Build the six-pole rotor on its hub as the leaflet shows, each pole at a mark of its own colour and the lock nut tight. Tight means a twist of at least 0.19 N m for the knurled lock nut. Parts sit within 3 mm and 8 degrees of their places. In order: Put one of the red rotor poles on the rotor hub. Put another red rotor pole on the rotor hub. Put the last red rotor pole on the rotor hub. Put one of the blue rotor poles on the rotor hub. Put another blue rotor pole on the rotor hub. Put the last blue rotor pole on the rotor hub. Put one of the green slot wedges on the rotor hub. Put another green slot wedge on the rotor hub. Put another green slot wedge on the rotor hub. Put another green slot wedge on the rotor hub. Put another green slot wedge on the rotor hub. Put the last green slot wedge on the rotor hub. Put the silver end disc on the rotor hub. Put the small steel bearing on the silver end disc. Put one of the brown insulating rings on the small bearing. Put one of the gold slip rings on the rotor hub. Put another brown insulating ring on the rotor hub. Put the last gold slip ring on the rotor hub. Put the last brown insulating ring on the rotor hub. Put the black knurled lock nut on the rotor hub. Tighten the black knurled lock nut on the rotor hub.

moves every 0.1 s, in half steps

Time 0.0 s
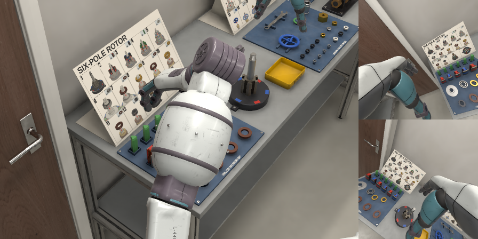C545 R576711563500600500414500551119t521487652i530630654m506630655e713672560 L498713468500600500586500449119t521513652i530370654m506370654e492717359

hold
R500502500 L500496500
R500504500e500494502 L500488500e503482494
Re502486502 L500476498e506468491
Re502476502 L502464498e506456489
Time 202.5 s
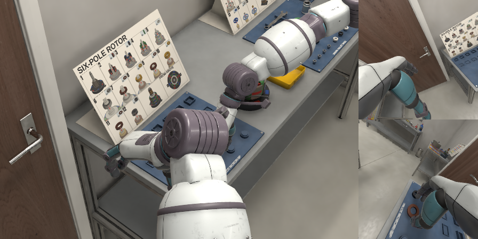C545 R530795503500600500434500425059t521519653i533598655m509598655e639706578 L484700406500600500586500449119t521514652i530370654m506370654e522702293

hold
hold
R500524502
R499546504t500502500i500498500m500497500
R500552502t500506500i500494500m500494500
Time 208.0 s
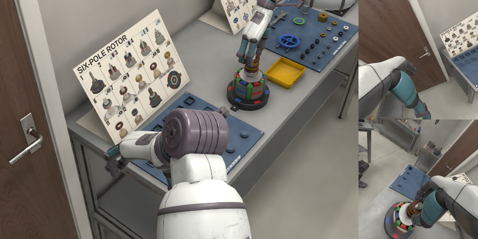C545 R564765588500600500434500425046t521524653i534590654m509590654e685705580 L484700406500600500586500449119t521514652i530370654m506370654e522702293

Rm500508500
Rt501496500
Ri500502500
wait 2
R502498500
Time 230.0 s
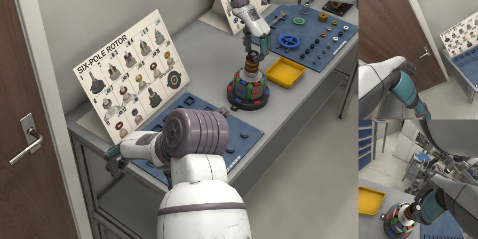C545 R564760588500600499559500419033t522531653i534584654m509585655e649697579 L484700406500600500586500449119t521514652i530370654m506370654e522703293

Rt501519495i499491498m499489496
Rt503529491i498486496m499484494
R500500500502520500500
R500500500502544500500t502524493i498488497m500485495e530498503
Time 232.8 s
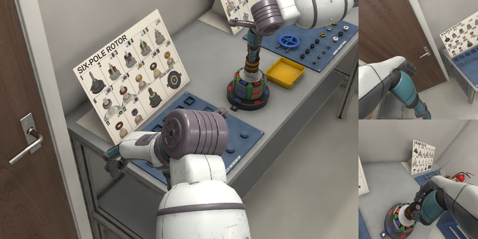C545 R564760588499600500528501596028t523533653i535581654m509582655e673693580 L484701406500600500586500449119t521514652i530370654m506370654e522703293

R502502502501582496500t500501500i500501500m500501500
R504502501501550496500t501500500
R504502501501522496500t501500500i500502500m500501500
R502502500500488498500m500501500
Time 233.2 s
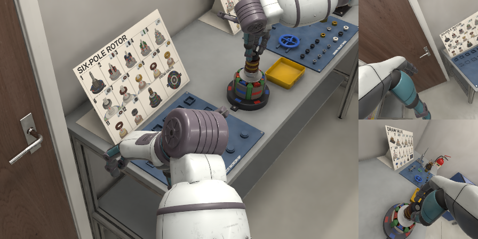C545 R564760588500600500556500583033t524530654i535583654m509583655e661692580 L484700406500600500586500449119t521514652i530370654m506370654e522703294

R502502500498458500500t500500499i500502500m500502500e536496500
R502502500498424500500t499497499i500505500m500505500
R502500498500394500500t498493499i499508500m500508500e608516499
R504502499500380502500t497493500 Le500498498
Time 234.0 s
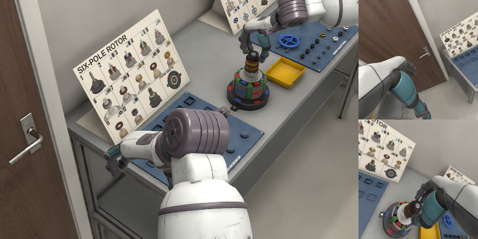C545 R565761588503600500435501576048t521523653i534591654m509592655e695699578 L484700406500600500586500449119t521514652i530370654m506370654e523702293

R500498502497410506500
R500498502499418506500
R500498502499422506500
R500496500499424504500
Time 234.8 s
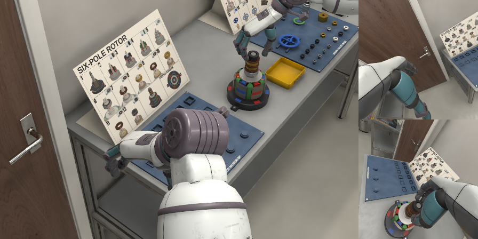C545 R565761588501600500402501479048t522524653i534591654m509592655e701704576 L484700406500600500586500449119t521514652i530370654m506370654e522702293

R496498501500416502500
R498498502500414502500
R496498501498406500500e414472516 Le498500500
R496498501498396500500
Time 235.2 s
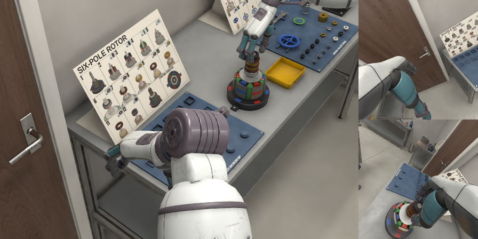C545 R565761588500600500432500427048t522524653i534591654m509592655e689703579 L484700406500600500586500449119t521514652i530370654m506370654e522702293

R493494503500386500500e376474514
R494500501500380500500e369488509
R494498501500374500500e366486502
R494498499500372498500m500499499e371482495
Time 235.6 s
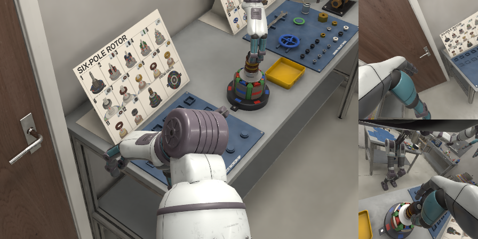C545 R565761589498600500508500400048t522524653i534591654m509592655e665700581 L484700406500600500586500449119t521514652i530370654m506370654e522703293

R494498499500386498500t500503500i500497500m500496499
R494498497500412498500t500507500i500493500m500493500
R496498499502444498500t500510500i500491500m500490500
R498500500502474498500t500511500i500490500m500490500
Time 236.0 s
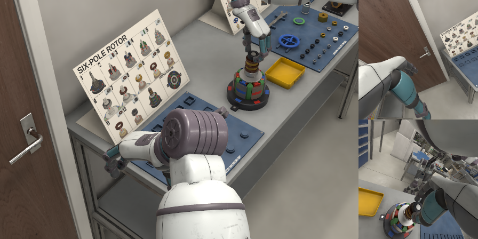C545 R564760588499600499558500419032t522531653i534584654m509584655e650698580 L484700406500600500586500449119t521514652i530370654m506370654e522703293

Rt500504500i500496500m500499500
Rt500504499m500497499
Rt501516496i499494498m500492497
Rt502520494i498491497m500489496
hold
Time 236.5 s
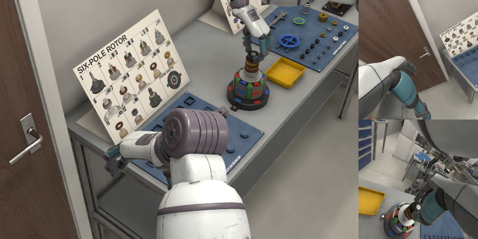C545 R564760588500600500559500419029t522534653i534582654m509583654e649698579 L484700406500600500586500449119t521514652i530370654m506370654e522703293

R500500500500514500500t501520495i499490498m499488496e510494500
R502502500500538500500
R502502502500572500500t501521494i498489497m500487496
R502502502500602502500t501520494i498490497m500488496e582512509
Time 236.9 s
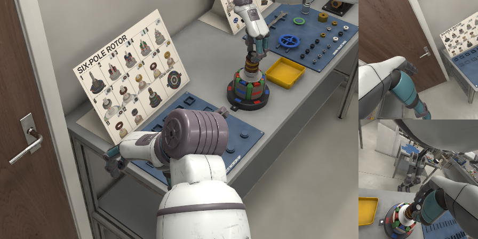C545 R564760588501600500529500404028t521534653i534581654m509583655e654698580 L484701406500600500586500449119t521514652i530370654m506370654e522703293

R502502502500620502500t502523493i498489496m500487495
R502502502500626502500t502526492i498487496m499485494e630506501
R501502504500624502500t503528491i498486496m499484494
R501502504499618504500
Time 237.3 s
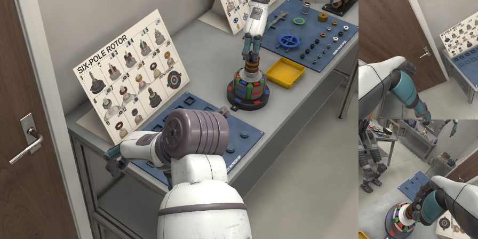C545 R564760588502600501448501415028t522534653i534581654m509583654e676700581 L484700406500600500586500449119t521514652i530370654m506370654e522703293

R501502504501608504500e620512485
R502502502501598504500
R502502502501590504500
R502502502499584504500
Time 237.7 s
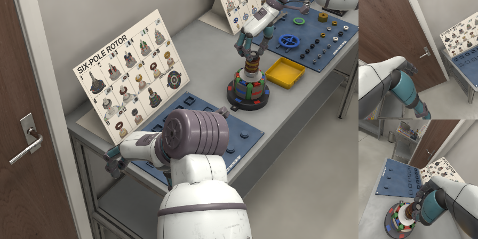C545 R564760588501600500406501465028t523534653i535581654m509583654e695702578 L484700406500600500586500449119t521514652i530370654m506370654e522702293

R502502502502580502500
R502502502502576502500e540502488 Le498500500
R502502502502574502500
R501502504502574502500
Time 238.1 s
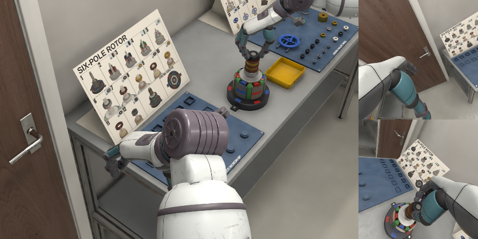C545 R564760587500600499401500510028t523534653i535581654m509583654e703703576 L484700406500600500586500449119t521514652i530370654m506370654e522702293

R501502504502576500500
R502502502502574500500
R502502502502578498500
R502502502502586498500
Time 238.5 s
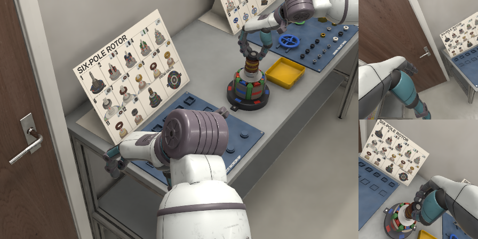C545 R564760587500600499424500564028t524534653i535582654m509582654e702702576 L484700406500600500586500449119t521514652i530370654m506370654e522702293

R502502502502592498500t500528491i497485496
R502502502500600498500e414472516
R500502502500608498500
R500502502500616498500e372460514
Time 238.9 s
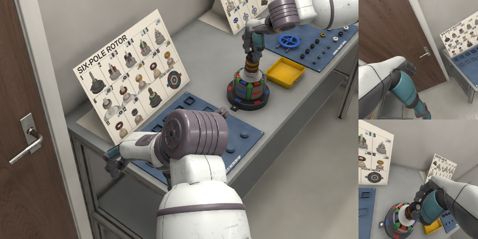C545 R564760587499600499484501599028t524534653i535581655m509582654e686698579 L484701406500600500586500449119t521514652i530370654m506370654e522703293

R500502502501618496500e369454507
R502502502501608496500t499515496i498493498m500493498
R502502502501588494500t501500500i500501500m500500501
R502500500501558496500m500501500
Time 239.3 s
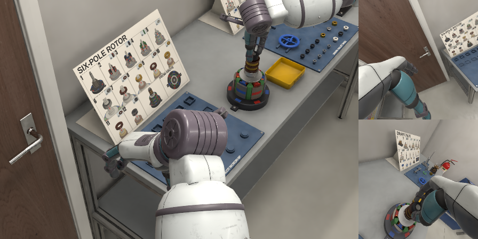C545 R564760588499600500550500586031t523531653i534582655m508582655e665692580 L484701406500600500586500449119t521514652i530370654m506370654e522703294

Rt501500500i500501500m500501500
R502502500500494498500i500501500m500501499e502490498
R502502500500464498500t500501500i500502500m500502500 Le502498498
R502502500500432500500t500497499i500506500m500505500
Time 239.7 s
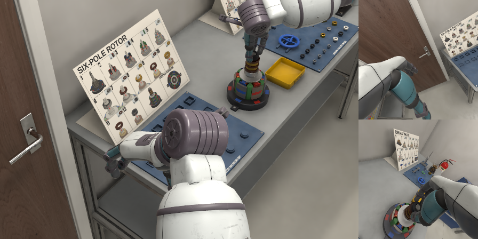C545 R564761588501600500542499591034t524529654i535584655m508584654e663691580 L484700406500600500586500449119t521514652i530370654m506370654e522704294

R502498500498400500500t498493499i500509500m500508500
R506504499498382500500i499507500
R504498501500380502500t498497500
R502498500499386504500e626540484
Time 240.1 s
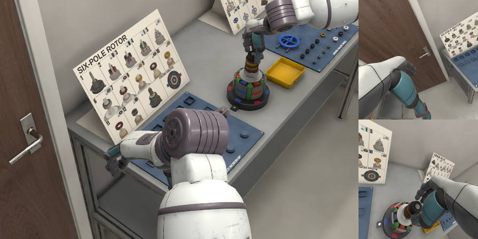C545 R565761588502600500468501595048t522523653i534592655m508591654e684696579 L484700406500600500586500449119t521514652i530370654m506370654e522703293

R500498500499394504500
R500498500499402506500
R500498500499410506500
R500498502497418504500m501500500e547516485
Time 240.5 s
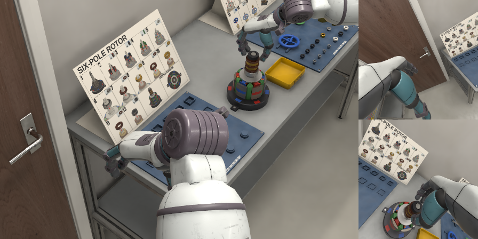C545 R564761588502600501417501555048t522524653i534592655m509592654e700702577 L484700406500600500586500449119t521514652i530370654m506370654e522703293

R500498502497422504500
R500498502497424504500
R500498502497426504500
R500498502498426502500
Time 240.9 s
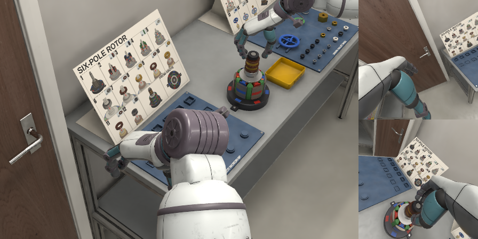C545 R565761588501600501400501507048t522524653i534592655m509591654e703704576 L484700406500600500586500449119t521514652i530370654m506370654e522703293

R498498502500424502500e477494504
R498498502500422502500
R498498502498418502500
R498500502498416500500e434492518
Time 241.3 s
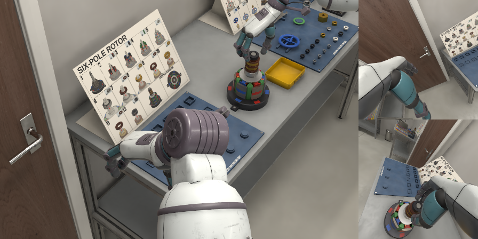C545 R565761588500600501411500455048t522524653i534592655m509591654e697703578 L484700406500600500586500449119t521514652i530370654m506370654e522703293

R496500501498408500500
R496498501498398500500e398484518
R496498501498388500500
R496498501500380500500e369486511
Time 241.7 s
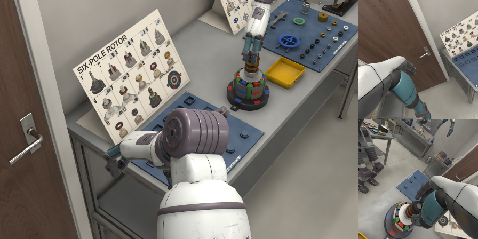C545 R565761588499600500462500408048t522524653i534592655m509591654e679701580 L484700406500600500586500449119t521514652i530370654m506370654e522703294

R494500499500376498500
R494500499500372498500e369486497
R494498499501384496500t500503500i500497500m500497500
R496496499501406496500t500506500i500493500m500494500e416482490
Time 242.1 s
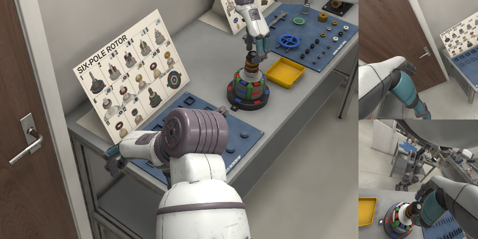C545 R564761589499600499541500409044t522525653i534590655m509590654e656699580 L484700406500600500586500449119t521514652i530370654m506370654e522703294

R498500498503436496500t500509500i500490500m500491500
R498498500502468498500t500510500i500489500m500490500
R500500500t500508500i500495500m499500500
Rt500503499i499498499m499498499
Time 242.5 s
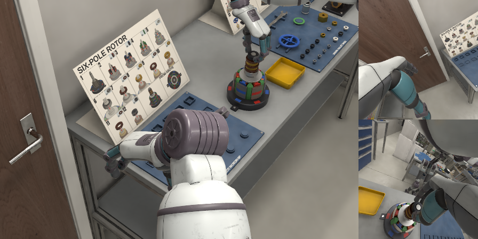C545 R564760588500600500559500419031t522532654i534582655m509585655e649698579 L484700406500600500586500449119t521514652i530370654m506370654e522703293

Rt501514496i499493497m499492497
Rt502523493i498488496m500487495
Rt502517495i499491497m500490496
R500500500500510500500t502519495i499489497m500488496
R500500500500534500500
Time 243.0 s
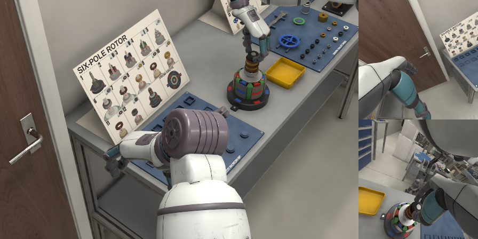C545 R564761588500600500557500418029t522534652i534582654m509583654e650698579 L484700406500600500586500449119t521514652i530370654m506370654e522703293

R502500500500564500500t502521494i498488497m500487496e546504505
R502500502500596502500t502523494i498487497
R502500502500616502500t502526492i497486496m499485495e604508507
R502500502500626502500t502527492i497485496
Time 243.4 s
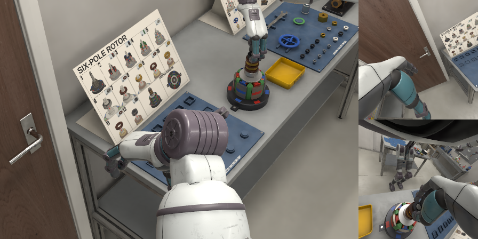C545 R564761588501600501503501400028t522534653i534581654m509583654e662699581 L484700406500600500586500449119t521514652i530370654m506370654e522703294

R502500502500626502500t502527491e630510497
R502500502499620504500
R502500502499612506500
R502500502499600506500e606512483
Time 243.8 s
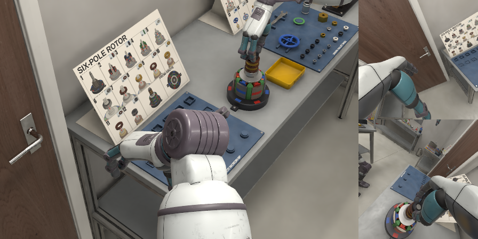C545 R564761588502600501429502430028t522534653i534581655m509583654e686702580 L484700406500600500586500449119t521514652i530370654m506370654e522703293

R502500502499590504500
R502500502502584502500
R502502502502582502500
R501502504502578502500
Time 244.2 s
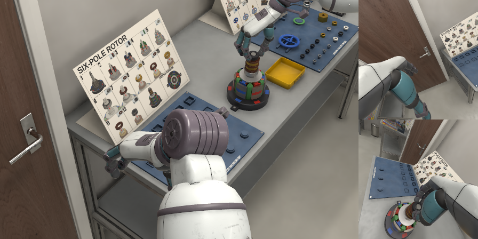C545 R564761587501600500402501482028t522534653i534582655m509583654e700703577 L484700406500600500586500449119t521514652i530370654m506370654e522702293

R501502504502576502500
R501502504502574500500e517496495 Le498500500
R501502504502574500500
R502500502502574500500
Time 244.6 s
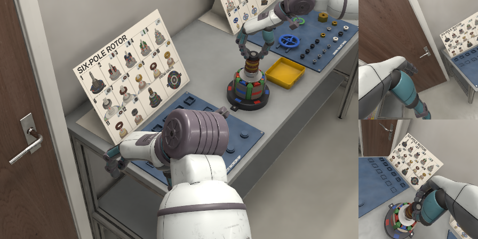C545 R564761587500600499406501533028t523534653i534582655m509583654e704703576 L484700406500600500586500449119t521514652i530370654m506370654e522702293

R502502502502578500500
R502502502502584498500
R502502502502590498500
R502502502502598498500
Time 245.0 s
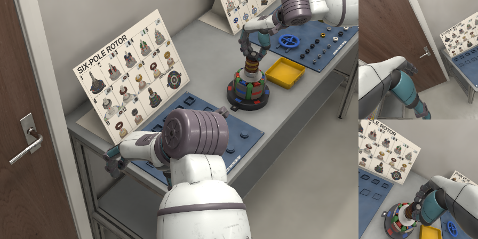C545 R564761587499600499438500579028t523534653i534582655m509583654e697701578 L484700406500600500586500449119t521514652i530370654m506370654e522702293

R502502502500608498500e396470517
R502502502501614496500e378460515
R502502502501618496500e367456509 Le500502502
R502500502501612496500t500517495i498491497m500491497
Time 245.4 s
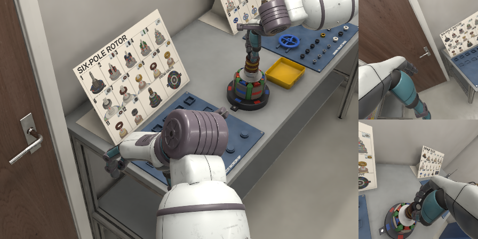C545 R564761588499600499510501599028t523534653i534581655m509582654e675695580 L484701406500600500586499449119t521514652i530370654m506370654e522704294

R502500502501592496500t500503500i500499500m500499500e397478499
R504502501501564496500t501500500i500501500m500501500e428478496 Le498502498
R502500498501532496500t500501500i500502500
R502502498500502498500t500501499m500502500e490484496
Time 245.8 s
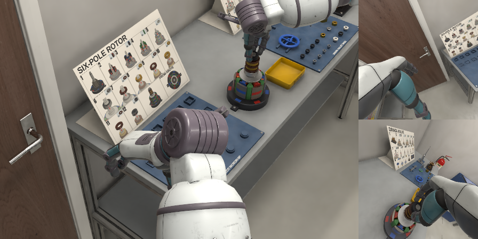C545 R564761588500600500555500583032t524530653i534583655m509583654e661691580 L484701406500600500586500449119t521514652i530370654m506370654e522703294

R500498502500470498500i500501500e525484498
R502500502498440500500t500498499i500504500m500504500
R502500500498410500500t499494500i500509500m500507500
R502498498500390502500t498492500m500507500
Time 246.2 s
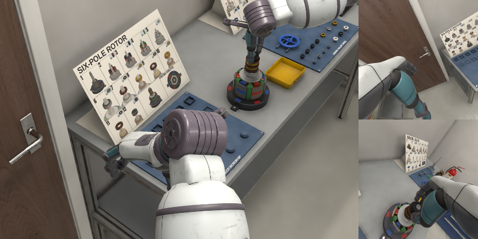C545 R564761588501600499523500597040t523528653i534588655m509588655e670691580 L484701406500600500586500449119t521514652i530370654m506370654e522703294

R504498499500382502500t498495501i500504500
R504500499500382502500t499499501e630544487
R502500500499392504500
R500498500499400504500
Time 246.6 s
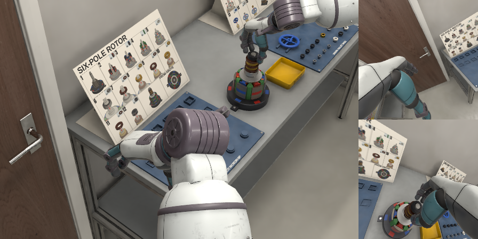C545 R565761588502600501448501585048t522523654i534592655m509592655e693698578 L484700406500600500586500449119t521514652i530370654m506370654e522703294

R500500500497408504500
R500498502497416504500e551522486
R502498502497422506500
R500496502497424506500
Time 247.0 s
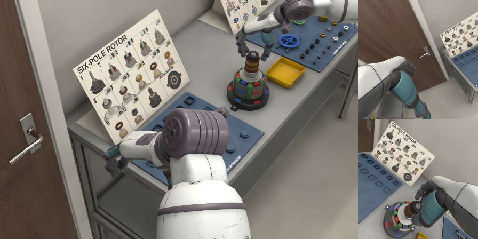C545 R565761588502600501409501542048t522524654i534592655m509592655e703703576 L484700406500600500586500449119t521514652i530370654m506370654e522703293

R500500502497424504500e507504497
R500498502500426502500
R500498502500426502500
R498500502498424502500
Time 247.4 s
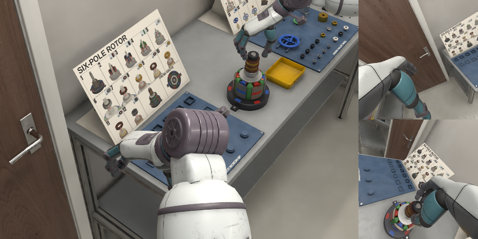C545 R565761588501600501400501492048t522524654i534592655m509592655e702703576 L484700406500600500586500449119t521514652i530370654m506370654e522703293

R497498504498420502500e449490514
R498498502498416500500
R498498502498410500500
R498502502498400500500e404490519
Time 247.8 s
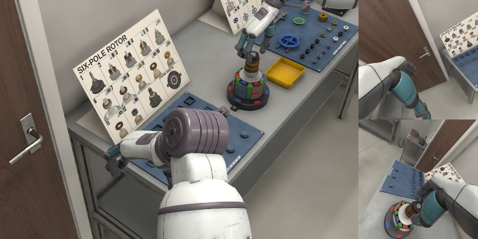C545 R565761588500600501421500439048t522524654i534592655m509592655e691702579 L484700406500600500586500449119t521514652i530370654m506370654e522702293

R496500501498392500500
R494500501500384498500e372482512
R494498501500376498500
R494500499501372496500e363478498
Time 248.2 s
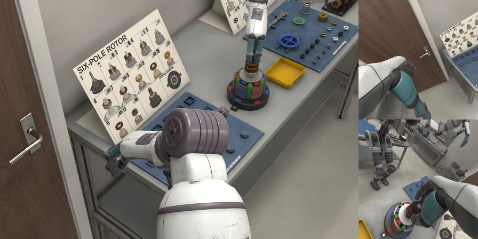C545 R565761589498600500486500401048t522524654i534592655m509592655e669699581 L484700406500600500586500449119t521514652i530370654m506370654e522703294

R494498497501378496500t500504500i499497500m500498500e378476492
R494498497501400496500t500507500i499494500m500494500
R498498500501426496500t499510500i500491500m500491500e438490492
R500500500500460498500t499506500i500490500m500490500
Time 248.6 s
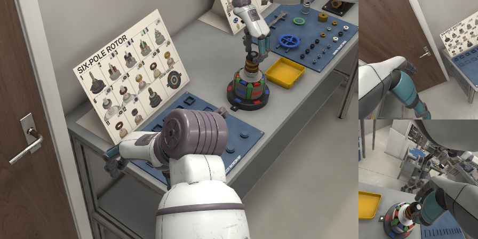C545 R564761588499600499553500415036t522530654i533586655m509586655e651696579 L484701406500600500586500449119t521514652i530370654m506370654e522703294

R500500500502484498500t500505500i500494500m500495500
Rt500502499i500499499m500499499
Rt501514496i499495498m500494497
Rt502525492i498489496m500489495
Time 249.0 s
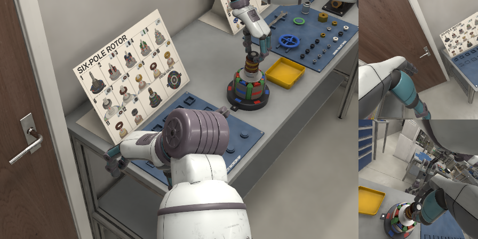C545 R564761588500600500559500419030t522533653i534582654m509584655e649696579 L484700406500600500586500449119t521514652i530370654m506370654e522703294

Rt503531490i498486496m500485495
R500500500500506500500t502529490i498486496
R500500500500526500500t501522493i499489497m499489496
R500500500500554500500t501520494i499491497e536500504
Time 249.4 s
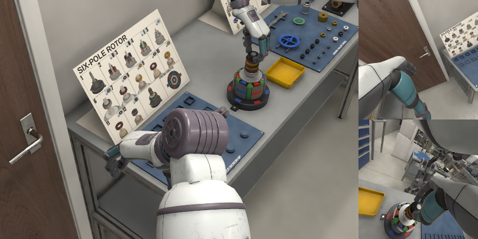C545 R564761588500600500554500416028t522534653i534581654m509584654e650696579 L484700406500600500586500449119t521514652i530370654m506370654e522703294

R502500500500588502500
R502500500500612502500t501522494i498490498m500489496e600510508
R502500500500624502500t501524493i498488497m500487496
R502500502500626502500t502527491i498487496m500486495e632510499
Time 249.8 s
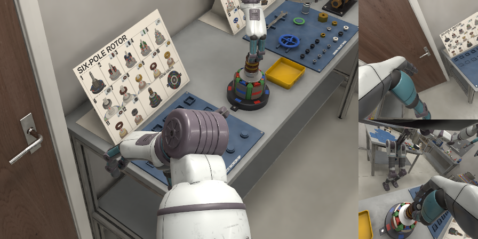C545 R564761588501600501487501401028t522534653i534581654m509584654e666698581 L484700406500600500586500449119t521514652i530370654m506370654e522703294

R502500502499620504500t502529491i498486496
R502500502499614504500m499485495
R502500502499602504500e610512484 Le498500500
R502500502501592504500
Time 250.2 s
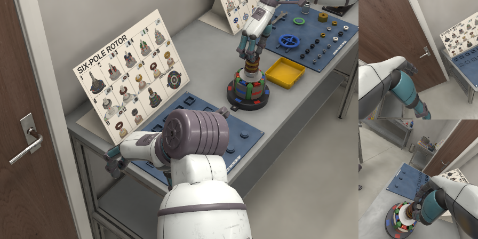C545 R565761588502600500421501439027t522535653i535582654m508584654e689700579 L484700406500600500586500449119t521514652i530370654m506370654e522703293

R500500502501584504500
R500500502502580502500
R500500502502576502500
R500500502502572502500
